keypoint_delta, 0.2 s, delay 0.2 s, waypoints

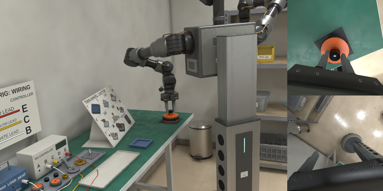R 724 187 2166, 0 100 0, 46 0 -89, 110. L 134 561 1858, 0 100 0, 92 0 40, 38. Base. Camera 631, -2 23 97, 100 8 0

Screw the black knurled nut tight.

R500500500499500499502500500 L499500501482500523520500475 B500500500
